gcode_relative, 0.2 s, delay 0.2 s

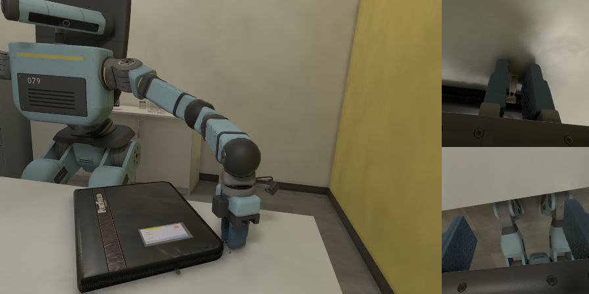R 589 31 287, 0 0 -100, 0 -100 0, 94. L 640 785 17, 0 0 -100, 82 57 0, 19. Camera 1188 813 337, -97 -12 -23, -14 99 7

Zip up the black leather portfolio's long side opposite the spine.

T2 G91 G1 X0.0 Y0.0 Z0.0 A0.0 B0.0 C0.0 S17.0
